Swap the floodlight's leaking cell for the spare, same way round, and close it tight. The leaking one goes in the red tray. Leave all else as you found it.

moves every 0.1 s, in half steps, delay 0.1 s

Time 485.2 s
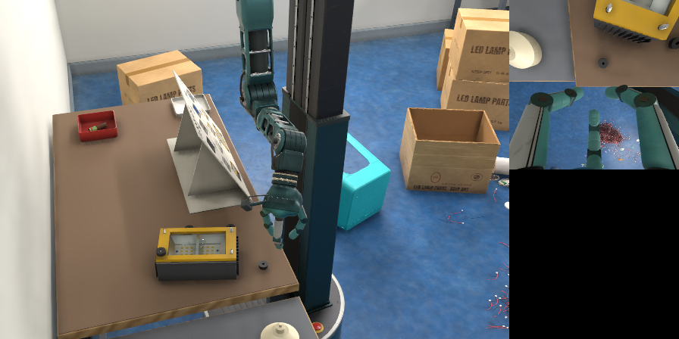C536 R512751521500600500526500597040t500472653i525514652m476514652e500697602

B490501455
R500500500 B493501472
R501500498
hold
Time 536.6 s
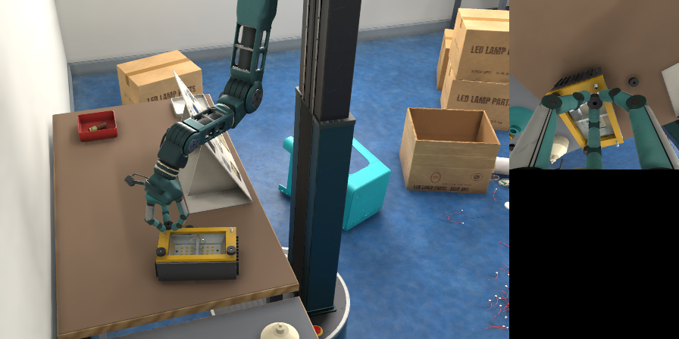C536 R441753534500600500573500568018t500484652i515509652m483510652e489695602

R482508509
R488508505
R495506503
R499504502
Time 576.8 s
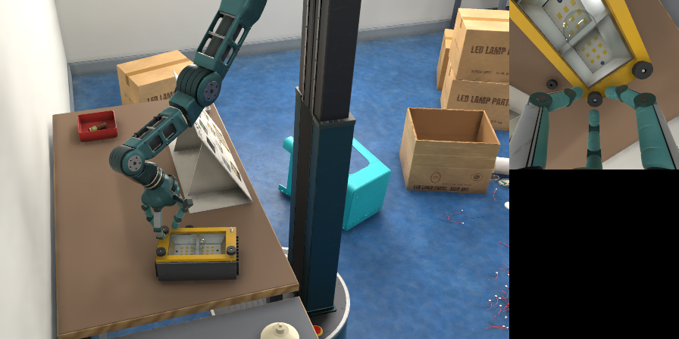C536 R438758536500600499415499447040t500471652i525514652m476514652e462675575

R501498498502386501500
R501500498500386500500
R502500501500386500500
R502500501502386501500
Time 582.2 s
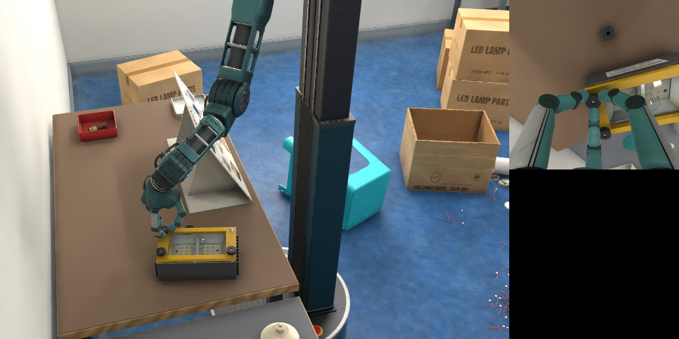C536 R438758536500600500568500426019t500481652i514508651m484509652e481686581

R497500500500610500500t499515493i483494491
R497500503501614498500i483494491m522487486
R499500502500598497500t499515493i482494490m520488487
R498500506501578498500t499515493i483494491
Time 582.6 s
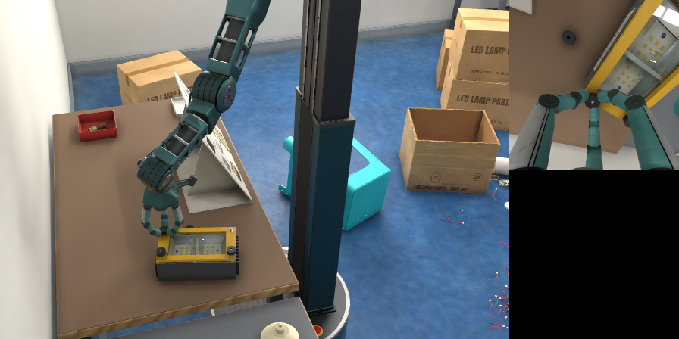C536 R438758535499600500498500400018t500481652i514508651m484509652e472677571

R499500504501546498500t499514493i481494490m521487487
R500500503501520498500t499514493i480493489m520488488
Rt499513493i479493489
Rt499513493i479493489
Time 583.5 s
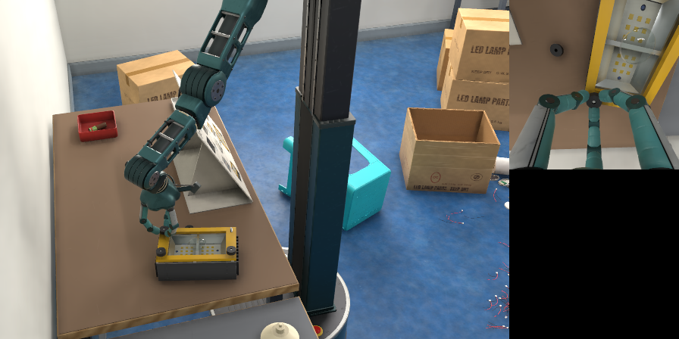C536 R438758536500600500471500404018t500482651i515509652m485509652e466671568

R500500503498568499500t499519490i472490483m527485482
R500498503498592499500t499519490i472490483m528485481
R500500503500590500500t499518490i471490482m529484479
R500500503500574500500t499518490i471490482m529485479
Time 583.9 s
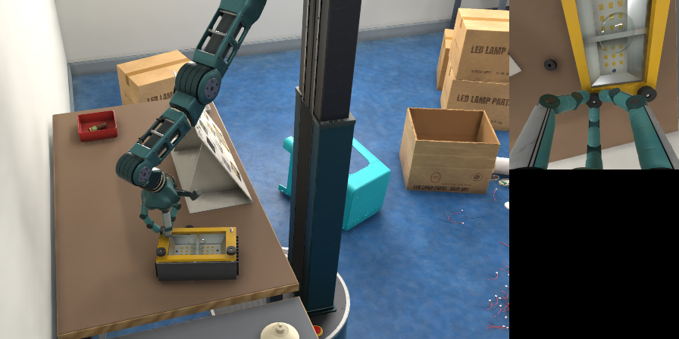C536 R438758536500600500433500426018t500483651i515509652m485509652e462670570

R500500503500546500500t499518490i471490482m528486481
Rt499518491i471490483m528486482
Rt499517491i471490483m528486481
Rt499517491i470490482m530485479
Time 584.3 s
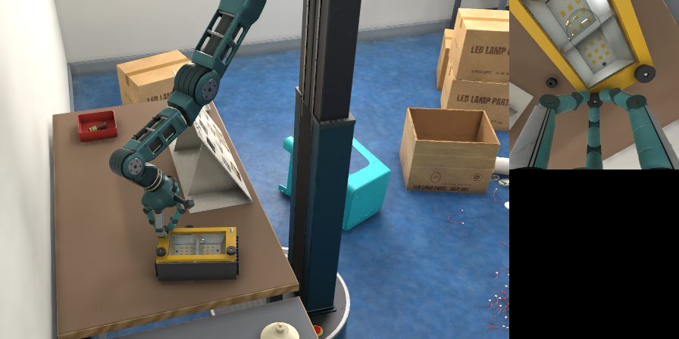C536 R438758536500600501412500452018t500484651i516509652m485509652e461672573

Rt499516491i470490481m531485478
Rt499516491i470490481m531485478
R500500500498504499500t499516492i469490482m531485479
R500500500500520500500t499516492i469490482m530486479
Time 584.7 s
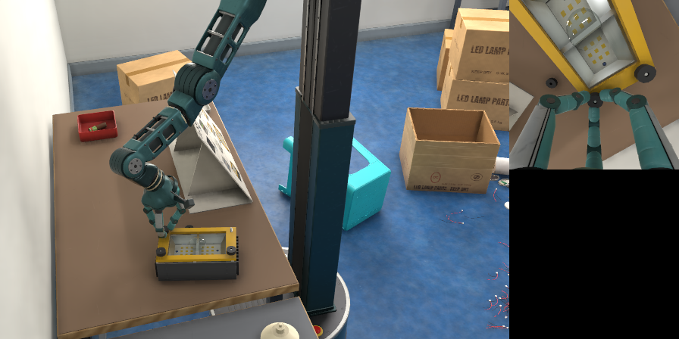C536 R438758536500600500412500452018t500484651i516509652m485509652e461673573

R500500500500540500500t499515492i469491481m530486479
R498500499500552500500t499515492i469491481m530487480
R499500502500554500500t499514492i469491481m529487481
R502500501500538500500t499516492i468490481m531486479
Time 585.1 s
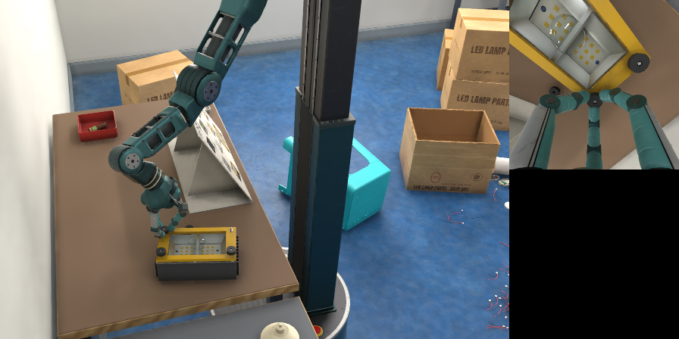C536 R438758536500600500403500477018t500483651i516509652m485508651e462675577

R502500501500518500500t499516492i469491481m530487479
Rt499516492i469491481m528488481
Rt499516492i469491481m528488481
Rt499513493i475490485m524490485
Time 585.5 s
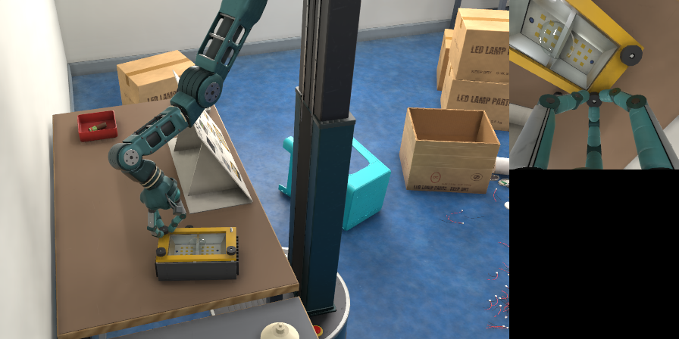C536 R438758536500600500401500489018t500483651i516509652m486508651e463678579

Rt500505498i489497496m510496496
Rt500499500i501500500m499500500
Rt500499500
Rt500499500i501501500m499501500
Rt500498500i501501500m499501500
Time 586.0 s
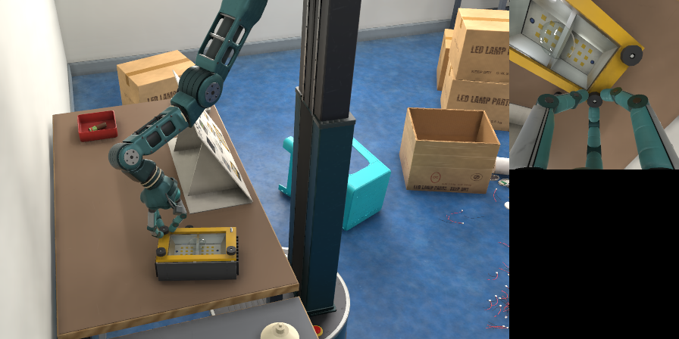C536 R438758536500600500401500489022t500481652i518510652m484509652e463678580

Rt500495500i504502499m495503499
Rt500493500i507504499m492505499
Rm493504501
Rt500496501i503502501m496502501
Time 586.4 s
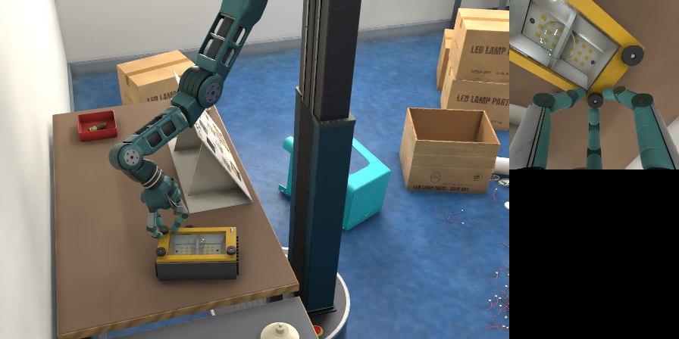C536 R438758536500600500401500490035t500475652i523513652m478513651e463678580

R500498500
R498480499507498495500
R500462497513494490500
R498458490511464491500
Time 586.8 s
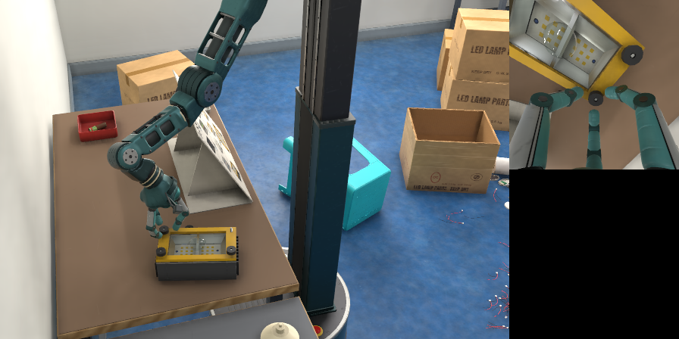C536 R438756536502600503401502489039t500472653i525514653m476514652e462677579

R500470484502430491500
R501484477494408495500
R502492476490396499500
R504498477489392504500
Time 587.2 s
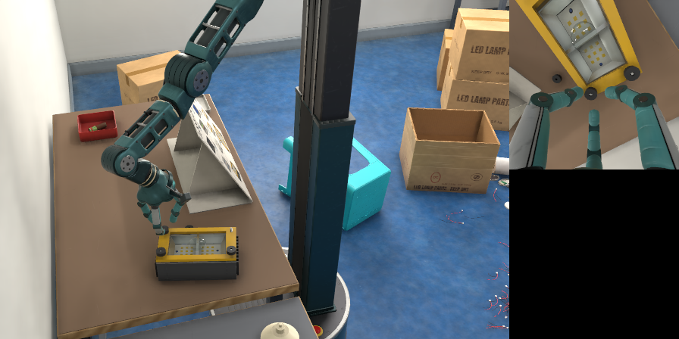C536 R438751533504600505419506441039t500472653i524514653m476514652e457663566

R505498478489390504500
R504500480493392502500
R504500480499392502500
R502502476499392502500
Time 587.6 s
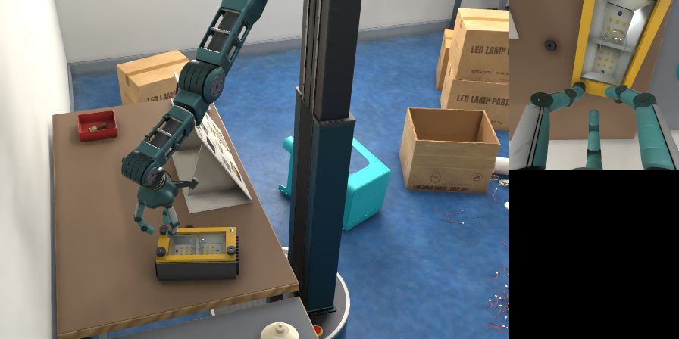C536 R438750528501600499485500401039t500472653i524514653m476514652e465666563

R502504476499390502500
R502504476500390503500
R502504476500390503500
R502504479500392500500
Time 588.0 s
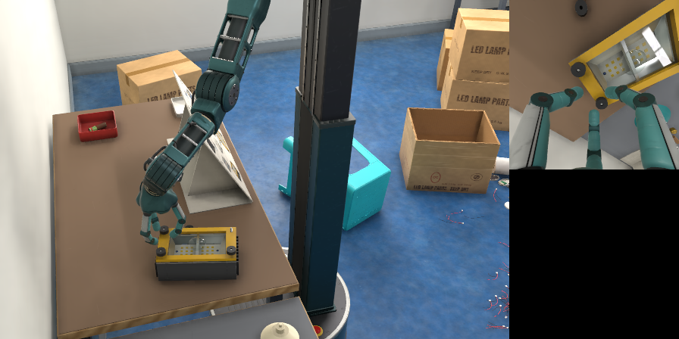C536 R439751523500600500560500420039t500472653i524514653m476514652e475673565

R502506479500392500500
R501506477499394502500
R501506477497398500500
R501504483497418500500
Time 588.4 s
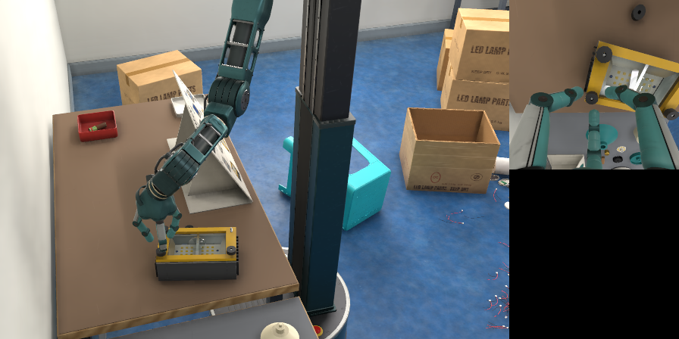C536 R439752518500600501599500484039t500472653i524514653m476514652e481682574

R499502489499440502500
R500502494499468502500
hold
R500500500498498499500
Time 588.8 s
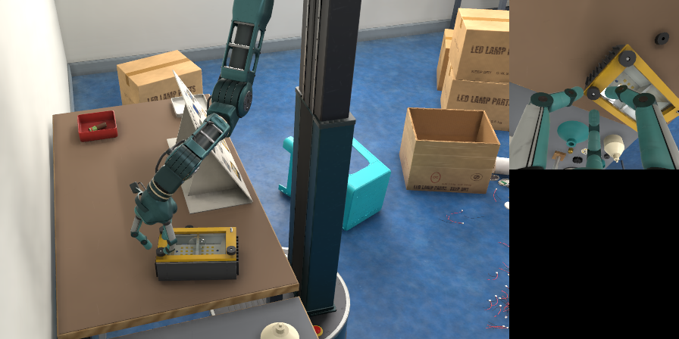C536 R439752516499600500598501522039t500472653i524514653m476514652e483685579

R501500498
hold
R502502501
R502512501
R500524500
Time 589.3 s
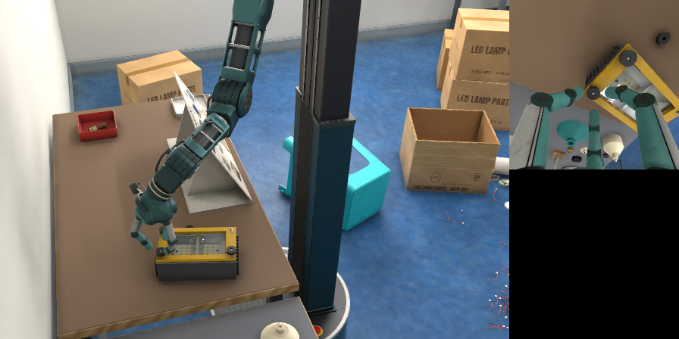C536 R439752516500600500598500522039t500472653i524514653m476514652e483686579

R501530498
R500526500
R500516500
hold
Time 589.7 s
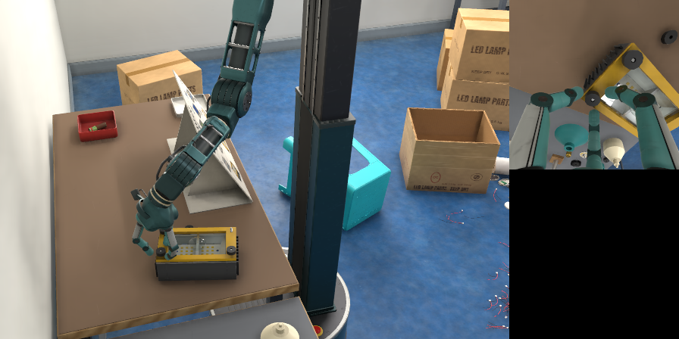C536 R439758516500600500598500522039t500472653i524514653m476514652e482685578

hold
Rt500503500i498499500m502499500
Rt500506500i495497500m504498500
Rt500506500
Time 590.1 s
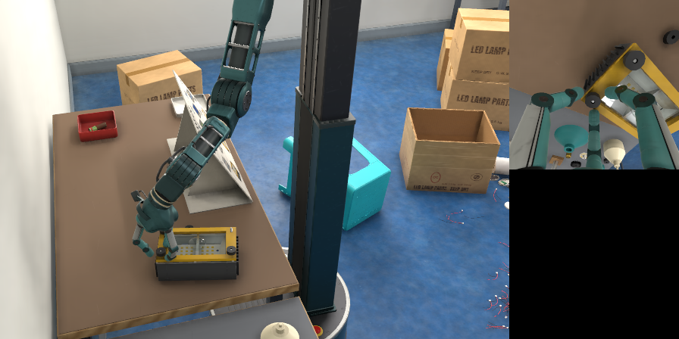C536 R439758516500600500598500522037t500474653i524514653m477513652e482685578

Rt500506500i495497500m504498500
Rt500506500i495497500m504498500
Rt500501500i495497500m504498500
Rt500500499i495497500m504498500
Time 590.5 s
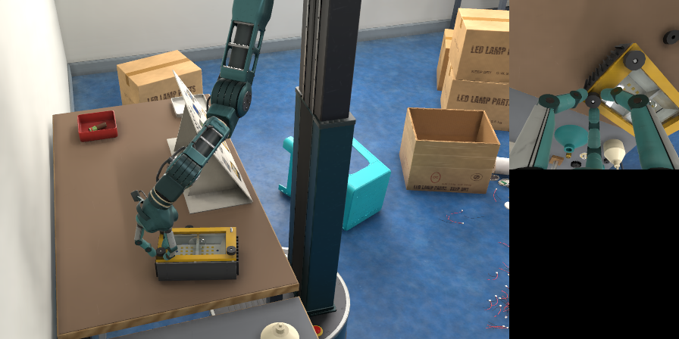C536 R439758516500600500598500522025t500480653i517510653m481511652e482685578

Ri495497500m504498500
R502500501500504500500i500500499m504497500
R500500500500518500500t500509497i491495495m509495496
R498502499500538500500t500518492i481489488m519489488
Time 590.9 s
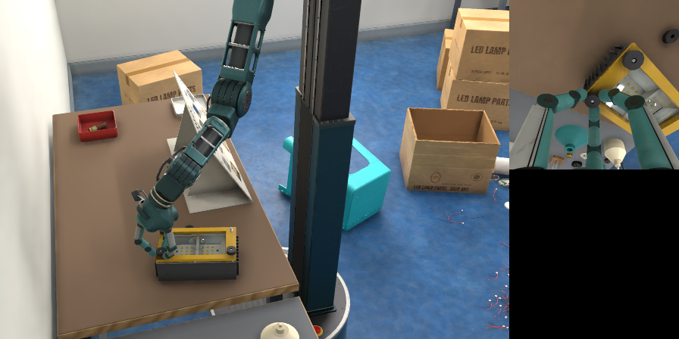C536 R439758516500600500598500519022t500478653i515509653m484509653e482685578

R500500500500558500500t500519491i479488487m521488486
R500498500500574500500m519489487
R500498500497582500500t500520490i477486485m521487486
R498498499493584502500t500522488i477486484m524486483
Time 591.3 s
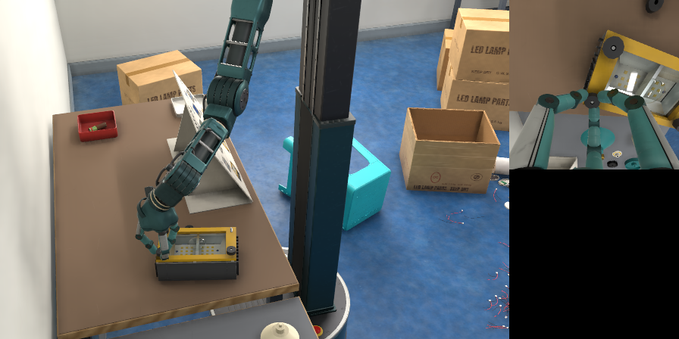C536 R439758516500600499597500476018t500480652i512507651m485509652e480680571

R497498500492574504500t500524487i477486484m525485482
R497500500493558502500m525485482
R497500500494536500500t500523488m526484482
Ri475485483m525485483
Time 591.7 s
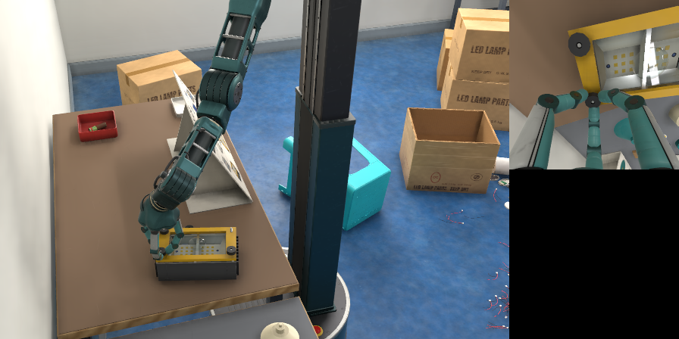C536 R439758515497600494576499435019t500480652i514508652m486508651e477671562

hold
Ri474484482m523485483
Rt500520490i479487486m519488487
Rt500508497i491495496m508495496
Rt500499500i500500501m499500500
Rt500499500i501500500
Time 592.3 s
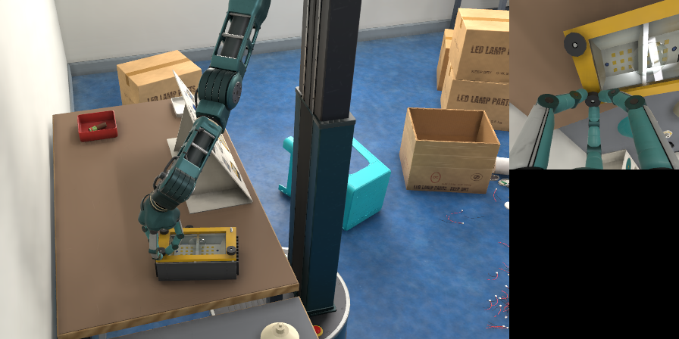C536 R439758515496600494574499433019t500479653i514508652m486508652e476669561

Rt500498500i501501500m499501500
Rt500498499i502501499m499500499
R499500502t500495500i505503500m496502500
Rt500494500i510506500m493504500
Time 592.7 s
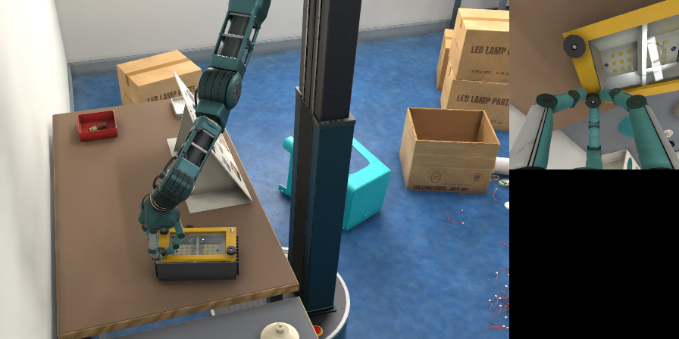C536 R439758515497600494574498432025t500477653i516509652m482510652e476669561

Rt500496500i508504500m493504500
Ri504502500m496502500
R500498500
R501480498500498500500
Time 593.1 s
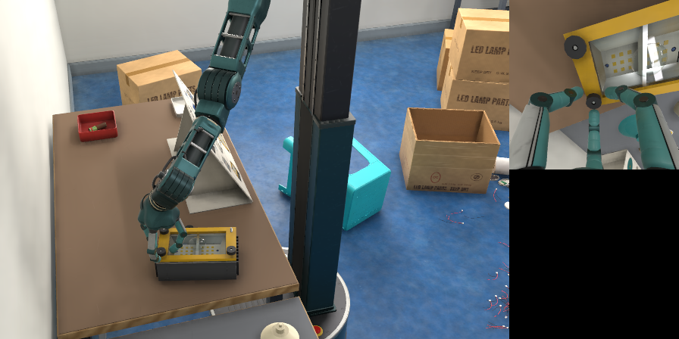C536 R439758516497600494573498432040t500472652i524514652m476514652e476669561

R507458501500492500500
R533460501502464501500
R561476505503430503500
R584490506506406502500
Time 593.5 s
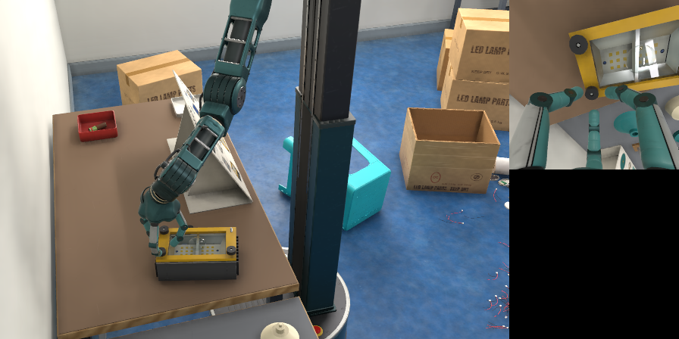C536 R441752515497600494580499440040t500472652i524514652m476514652e480677568

R594498503507392504500
R597504503506386502500
R597506503504384501500
R594506503503386500500
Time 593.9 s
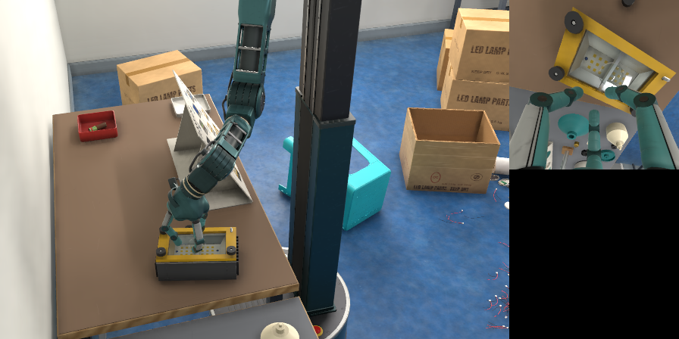C536 R460751516499600497599502510040t500472652i524514652m476514652e493690584

R593504505503388500500
R578504503503406500500
R560502501501430498500
R534502500500460497500
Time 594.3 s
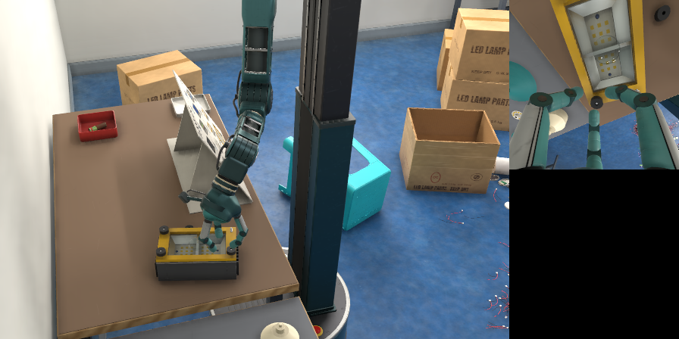C536 R479752517499600500564501577040t500472652i524514652m476514652e498695596

R513502500500484497500
hold
hold
R500512500500500500500
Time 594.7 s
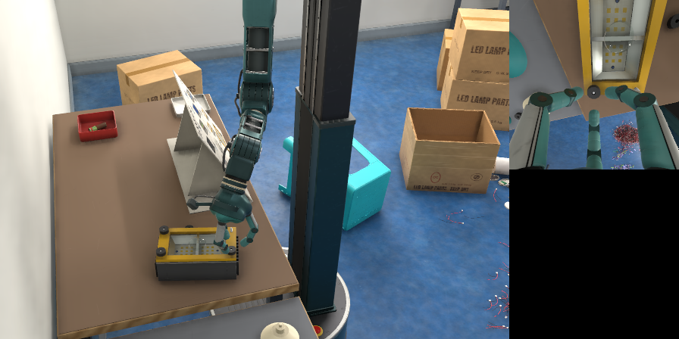C536 R483752517500600500549500587040t500472652i524514652m476514652e498695598

R497526500
R497530500
R499524502
R500514500
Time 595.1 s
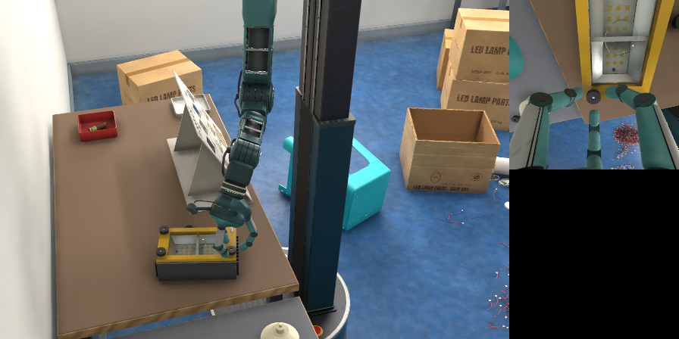C536 R483756517500600500549500587040t500472652i524514652m476514652e498695598

hold
hold
hold
Rt500505500i496498500m503498500
hold
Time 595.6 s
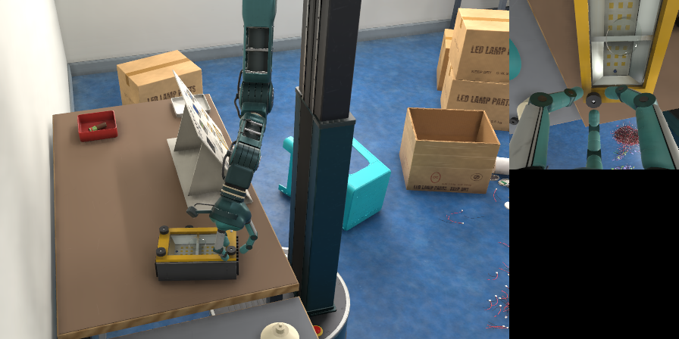C536 R483758517500600500549500587040t500472652i524514652m476514652e498695598

Rt500505500i496498500m504498500
Rt500505500i496498500m504498500
Rt500505500i496498500
Rt500505500i496498500m504498500
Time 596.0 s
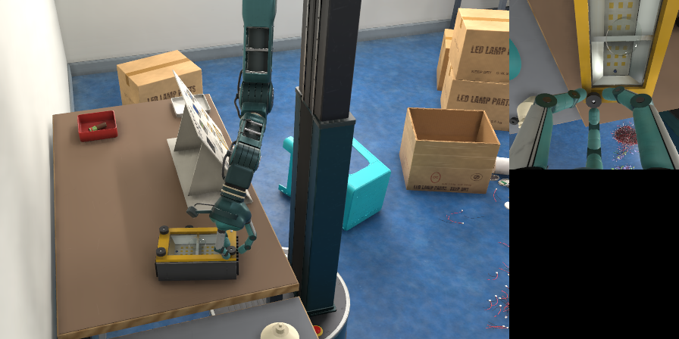C536 R483758517500600500549500587029t500478652i520512652m480512652e498695598

Rt500501500i496498500m504498500
Rt500500499i496498500m504498500
Ri499500500m504498500
Rt500506498i495497497m505497498
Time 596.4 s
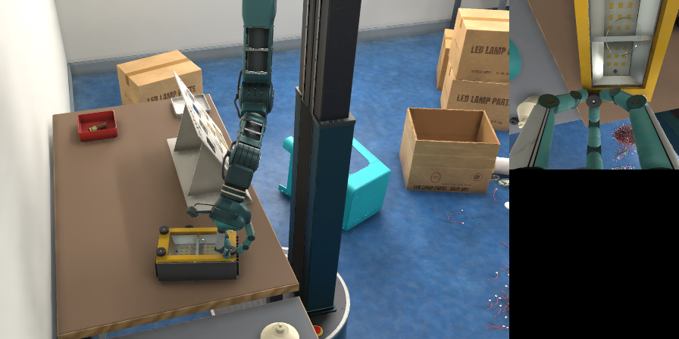C536 R483758517500600500549500587022t500480652i516509653m484509653e498695598

Rt500515494i484491491m515491491
Rt500518492i480488488m519489488
R500498500500510500500i481489489
R500498500500528500500
R502498501500550500500
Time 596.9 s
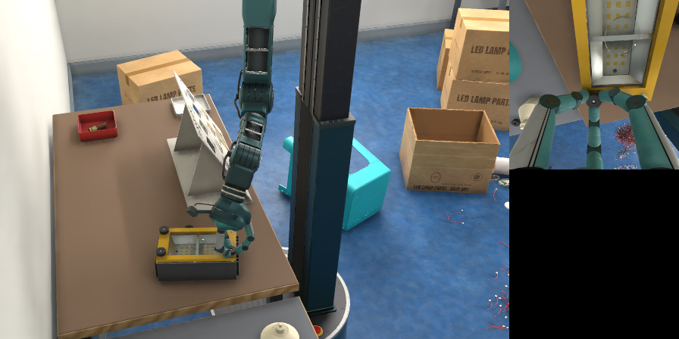C536 R483758517500600500553500584018t500482652i515509652m485509652e498695598

R502498501500570500500t500518491i479487487m520488487
R500498500500580500500t500520489i476486484m523487484
R500498500500584500500t500523487i475485482m525485482
R500498500500578500500i476485483
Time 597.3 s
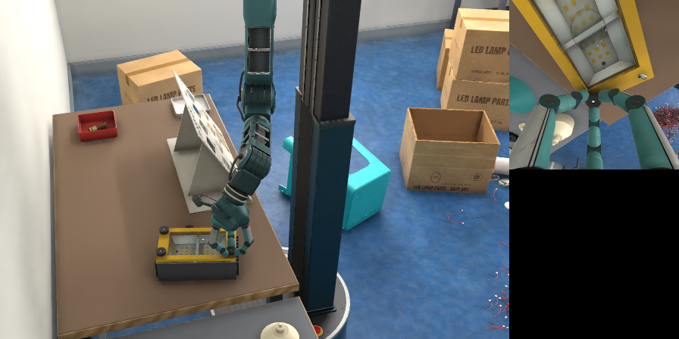C536 R483758517500600500587500549018t500482652i514508652m485509652e500693593

R500500500500566500500i476485483
R500500500502546501500t500522488i476485483
hold
hold
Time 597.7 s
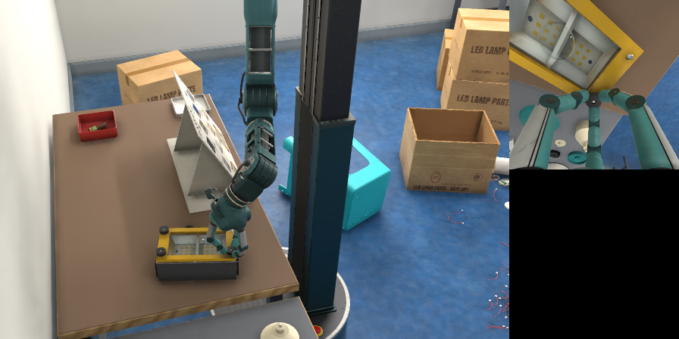C536 R483758517500600500599500512018t500482652i514508652m485509652e500690585

hold
Rt500511495i487492493m513492493
Rt500499500i499500500m501500500
R500500500500504500500i501500500m499500500
Rt500499500i501501500m499500500
Rt500499499i501501499m499501499
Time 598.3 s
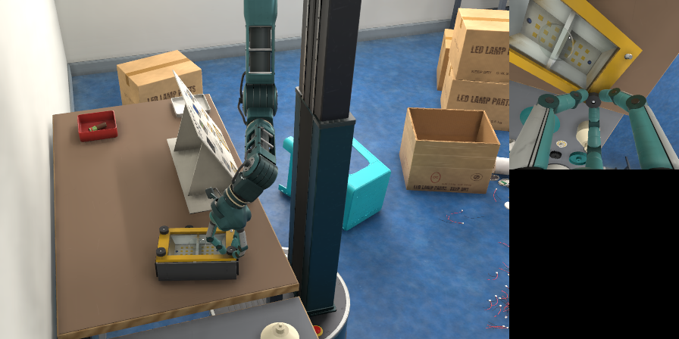C536 R483758517500600500599500511022t500480652i516509652m483510652e501690584

Rt500498499i502501499m498501499
Rt500492500i508505500m493504500
hold
Ri505503501
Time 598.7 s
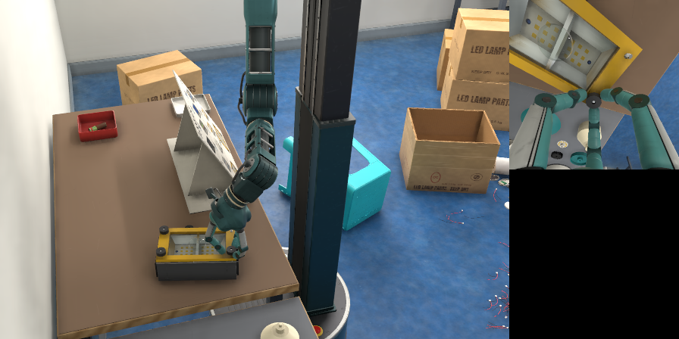C536 R483758517500600500599500510029t500476652i519511652m481511652e501690584

Rt500499500
R499486502
R497464503
R475456521498502499500
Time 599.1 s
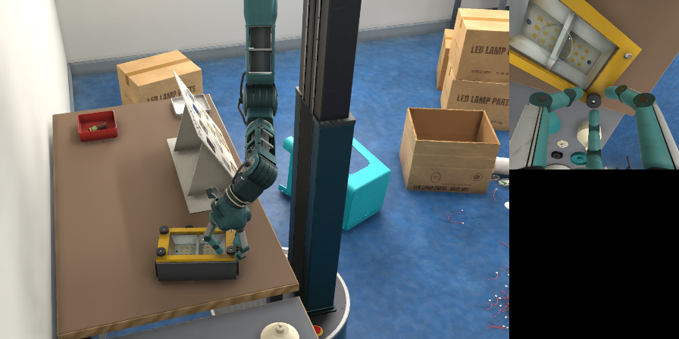C536 R483757517500600500599500510039t500472652i524514652m476514652e501690584

R442468548500504500500
R410484573501506498500
R395496584501506498500
R390502588500506500500
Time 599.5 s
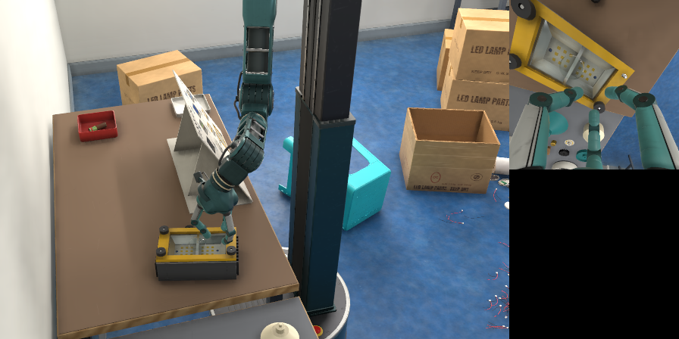C536 R472750525500600500600500508039t500472652i524514652m476514652e497693593

R390502588500506503500
R393502587500506503500
R393502587502508501500
R391502586502508501500
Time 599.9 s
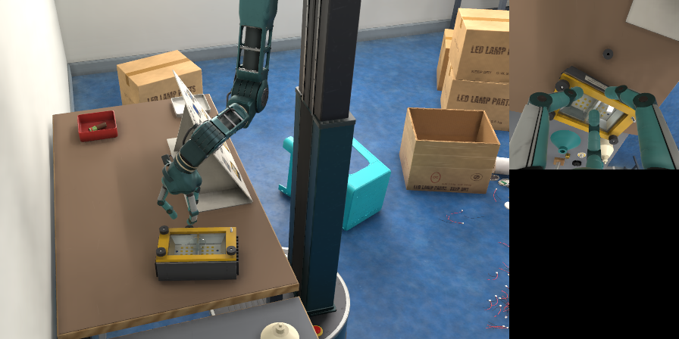C536 R449751544501600500600499503039t500472652i524514652m476514652e494696605

R388502586500506503500
R390504588500506503500
R390504588502506501500
R391502586502508501500
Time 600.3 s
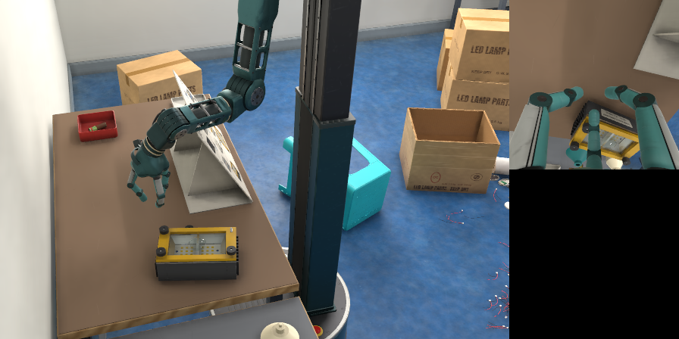C536 R426751562501600500600499498039t500472652i524514652m476514652e490697609

R392500584500508503500
R404500574500506503500
R427500556
R456500534500502500500
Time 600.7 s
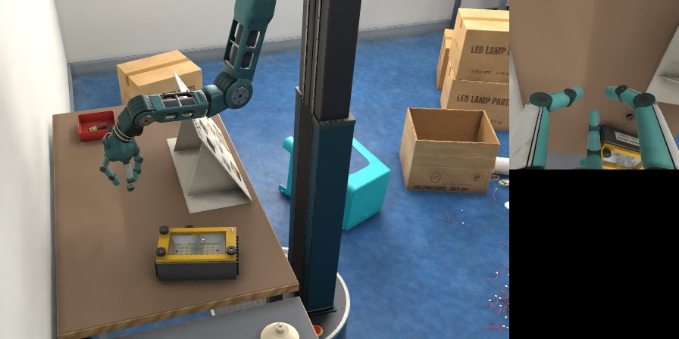C536 R405752580501600500600499493039t500472652i524514652m476514652e481695609

R483500514
R496500502
hold
hold
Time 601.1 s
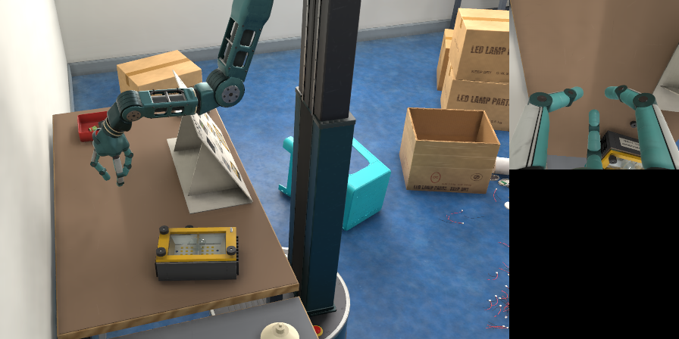C536 R399752584501600500600499492039t500472652i524514652m476514652e477694609

hold
B499500501
B493500509
B483500525
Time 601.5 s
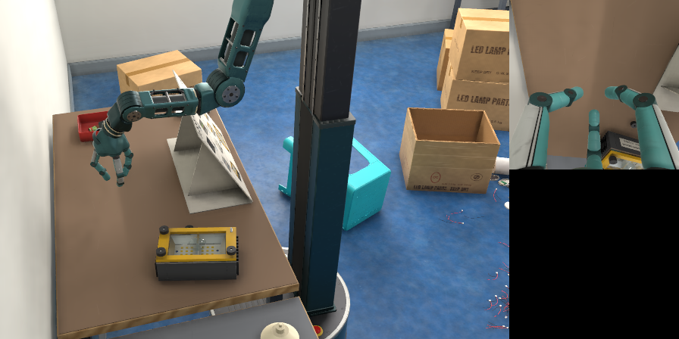C536 R399752584501600500600499492039t500472652i524514652m476514652e477694609

B470499543
R508494500 B460498557
R511494500 B454497565
B452497568
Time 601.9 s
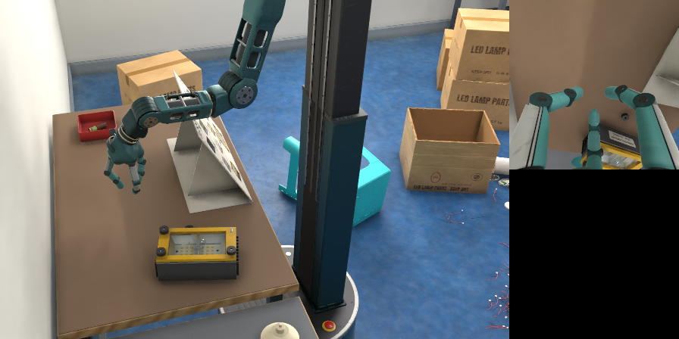C536 R414752574501600500600499503039t500472652i524514652m476514652e489694608

B454497564
R496502501 B460498556
R493502500500500500500 B470499543
B482499526
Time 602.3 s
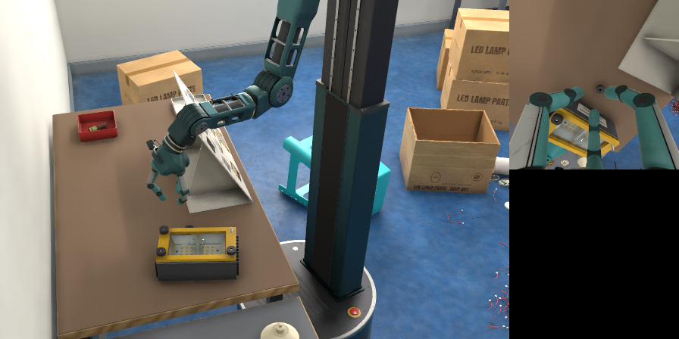C536 R445751562500600500598500522039t500472652i524514652m476514652e511694609

hold
R493504500
hold
hold
